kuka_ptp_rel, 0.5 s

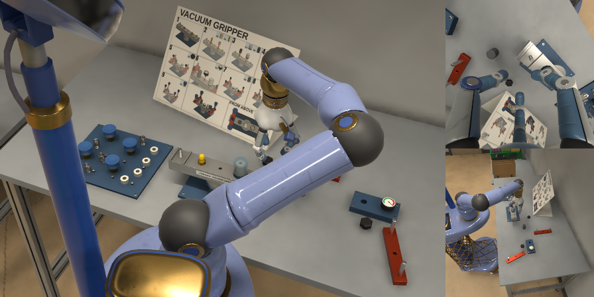R joints -103 -60 -92 113 -63 77 -53, 448 -134 172, 0 0 -100, 7 100 0, 46, tips 0 -31 147, 27 15 147, -27 16 147. Torso joints 573. Base. Camera -602 -137 1145, 73 9 -68, 13 -99 1

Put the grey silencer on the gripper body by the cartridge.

PTP_REL {A1 1.16, A2 -4.82, A3 -0.99, A4 -5.92, A5 -3.85, A6 2.95, A7 -23.78}
GRIP(47.0)
SET_thumb({thumb_x 0.0, thumb_y -1.5, thumb_z 0.0})
SET_index({index_x 1.4, index_y 0.4, index_z 0.1})
SET_torso({t1 -2.2})
